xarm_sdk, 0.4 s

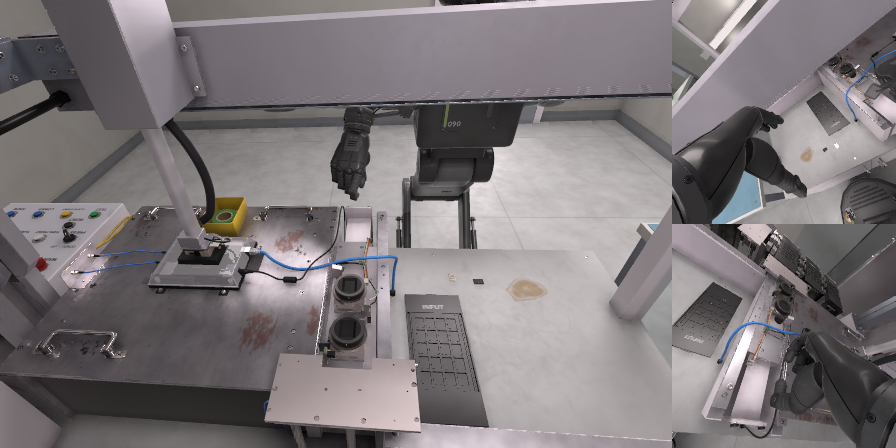R 410 -309 1029, 0 -1 -100, 98 -21 0, 17, tips 17 24 106, 17 69 107, 6 44 74, -10 40 66, -21 39 60. L 301 -24 1278, 0 0 -100, -100 0 0, 96, tips 15 12 123, 21 -106 124, 4 -106 125, -13 -107 122, -28 -104 102. Camera 1096 -268 1488, -78 -11 -62, -9 99 -6
right.set_servo_cartesian([409.5, -309.3, 1029.2, 180.0, 0.4, 77.8])
right.set_gripper_position(149)
right.move_thumb(17.3, 24.3, 106.1)
right.move_index(17.2, 68.7, 107.3)
right.move_middle(6.2, 43.7, 74.2)
right.move_ring(-9.9, 40.3, 66.3)
right.move_little(-21.2, 39.2, 59.8)
left.set_servo_cartesian([301.1, -23.8, 1277.9, 180.0, 0.1, -90.0])
left.set_gripper_position(850)
left.move_thumb(15.0, 12.0, 123.1)
left.move_index(21.1, -105.6, 124.2)
left.move_middle(4.0, -106.2, 125.3)
left.move_ring(-12.6, -106.9, 121.5)
left.move_little(-28.2, -104.3, 102.2)

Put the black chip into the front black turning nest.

right.set_servo_cartesian([410.6, -217.7, 1022.8, 180.0, 0.2, 82.5])
right.set_gripper_position(153)
right.move_thumb(17.4, 24.3, 106.0)
right.move_index(17.3, 69.2, 107.3)
right.move_middle(6.7, 43.7, 74.1)
right.move_ring(-10.0, 40.3, 66.7)
right.move_little(-21.0, 39.9, 59.5)
left.set_servo_cartesian([301.6, -23.7, 1277.8, 180.0, 0.0, -90.0])
